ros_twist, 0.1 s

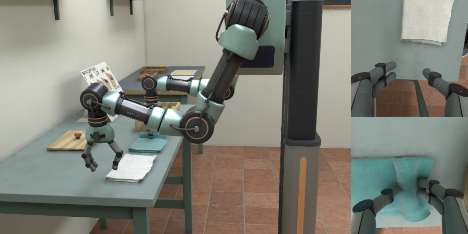R 474 -377 20, 0 1 -100, 1 -100 -1, 35, tips 0 -27 145, 12 24 146, -12 24 146. L 512 198 85, -1 -17 -98, -100 -1 1, 50, tips 0 34 146, 12 -33 147, -12 -33 147. Base. Camera 83 1461 563, 15 -96 -24, -99 -15 -2

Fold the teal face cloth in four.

right_twist: {linear: {x: 0.004, y: 0.000, z: 0.010}, angular: {x: 0.00, y: 0.00, z: 0.00}}
right_gripper: {position: 0.031}
right_thumb: {thumb_x: 0.000, thumb_y: 0.077, thumb_z: -0.010}
right_index: {index_x: 0.000, index_y: -0.069, index_z: -0.008}
right_middle: {middle_x: 0.000, middle_y: -0.067, middle_z: -0.008}
left_twist: {linear: {x: 0.000, y: 0.000, z: 0.000}, angular: {x: 0.00, y: 0.00, z: 0.00}}
left_gripper: {position: 0.050}
left_thumb: {thumb_x: 0.000, thumb_y: 0.000, thumb_z: 0.000}
left_index: {index_x: 0.000, index_y: 0.000, index_z: 0.000}
left_middle: {middle_x: 0.000, middle_y: 0.000, middle_z: 0.000}
cmd_vel: {linear: {x: 0.000, y: 0.000}, angular: {z: 0.00}}
